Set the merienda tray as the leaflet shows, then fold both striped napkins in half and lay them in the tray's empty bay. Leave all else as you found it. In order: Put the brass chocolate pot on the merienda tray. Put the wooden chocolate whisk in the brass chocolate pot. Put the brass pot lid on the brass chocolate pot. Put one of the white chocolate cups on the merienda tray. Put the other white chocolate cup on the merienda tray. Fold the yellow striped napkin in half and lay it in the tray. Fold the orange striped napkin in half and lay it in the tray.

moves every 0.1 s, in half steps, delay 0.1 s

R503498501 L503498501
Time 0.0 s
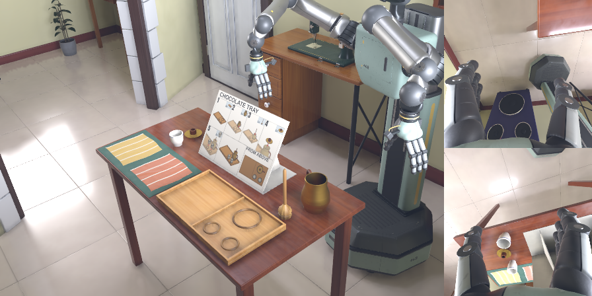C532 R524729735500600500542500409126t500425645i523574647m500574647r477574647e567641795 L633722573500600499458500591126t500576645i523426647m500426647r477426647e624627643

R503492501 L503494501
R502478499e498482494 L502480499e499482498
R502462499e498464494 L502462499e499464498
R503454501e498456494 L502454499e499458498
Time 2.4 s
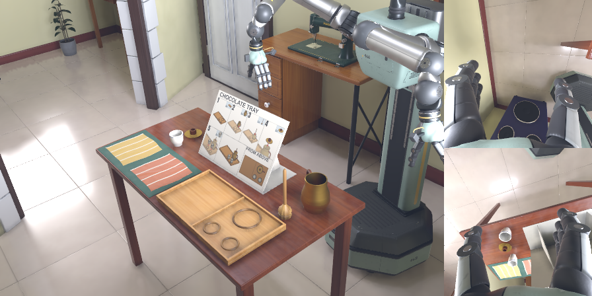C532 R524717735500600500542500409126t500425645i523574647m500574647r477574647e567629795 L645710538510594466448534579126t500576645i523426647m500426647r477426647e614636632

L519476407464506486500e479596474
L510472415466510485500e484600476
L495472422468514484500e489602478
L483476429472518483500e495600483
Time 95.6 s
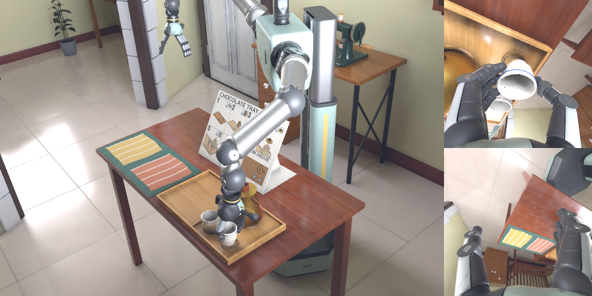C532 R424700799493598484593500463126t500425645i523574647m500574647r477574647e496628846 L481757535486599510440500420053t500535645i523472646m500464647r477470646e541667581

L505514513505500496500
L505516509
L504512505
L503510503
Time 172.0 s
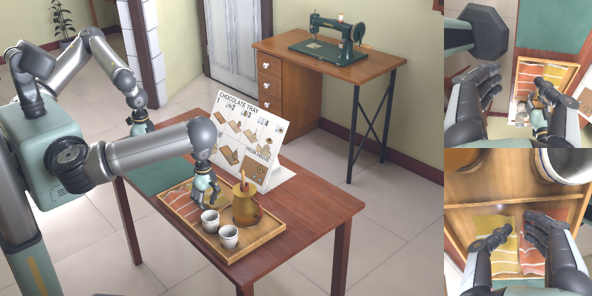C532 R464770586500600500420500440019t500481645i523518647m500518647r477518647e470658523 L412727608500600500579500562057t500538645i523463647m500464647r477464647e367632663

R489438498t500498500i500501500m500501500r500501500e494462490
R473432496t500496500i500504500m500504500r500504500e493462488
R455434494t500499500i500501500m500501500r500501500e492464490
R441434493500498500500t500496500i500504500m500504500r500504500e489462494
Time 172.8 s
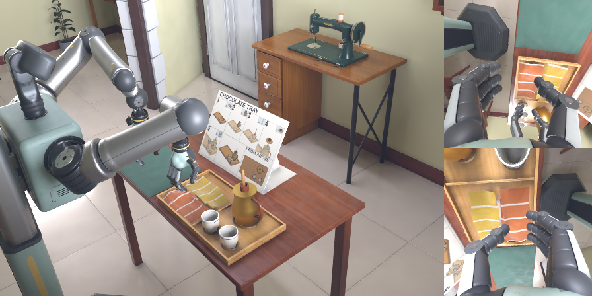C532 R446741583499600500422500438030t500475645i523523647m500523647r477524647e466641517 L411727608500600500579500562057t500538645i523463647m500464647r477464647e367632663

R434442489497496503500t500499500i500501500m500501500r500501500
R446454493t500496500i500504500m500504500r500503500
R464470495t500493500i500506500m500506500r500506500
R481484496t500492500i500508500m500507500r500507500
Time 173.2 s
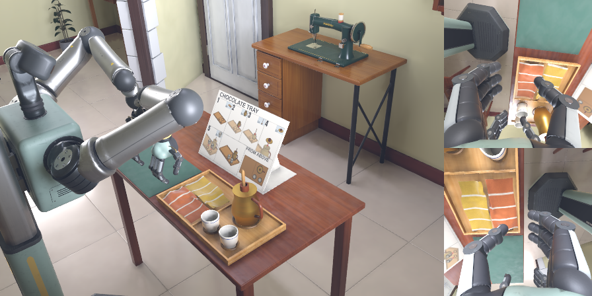C532 R434731581498600499423498436035t500473645i523525647m500526647r477526647e463634517 L411727608500600500579500562057t500538645i523463647m500464647r477464647e367632663

hold
Rr500503500
hold
hold
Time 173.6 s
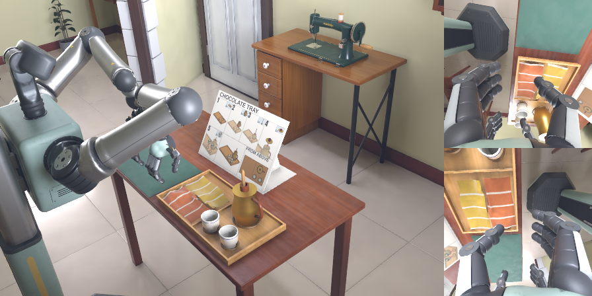C532 R432729581498600499423498436049t500466645i523533647m500532647r477532647e463633517 L412727608500600500579500562057t500538645i523463647m500464647r477464647e367632663

hold
hold
hold
hold
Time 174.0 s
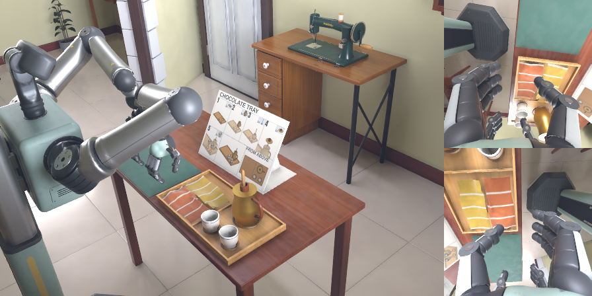C532 R432729581498600499423497436049t500466645i523533647m500532647r477533647e463633517 L411727608500600500579500562057t500538645i523463647m500464647r477464647e367632663

hold
hold
hold
hold
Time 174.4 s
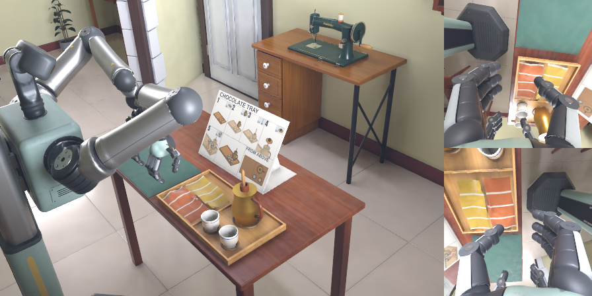C532 R432729581498600499423497436049t500466645i523533647m500532647r477533647e463633517 L411727608500600500579500562057t500538645i523463647m500464647r477464647e367632663

done
